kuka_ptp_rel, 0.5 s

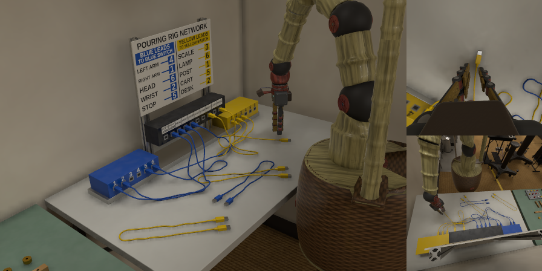R joints 49 24 32 95 0 29 104, 386 -407 57, 0 0 -100, -46 89 0, 24. Torso joints 252. Base. Camera -66 1212 864, 40 -80 -44, -90 -42 -6

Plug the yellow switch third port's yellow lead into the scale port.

PTP_REL {A1 0.73, A2 0.26, A3 1.23, A4 0.80, A5 0.30, A6 -2.12, A7 11.55}
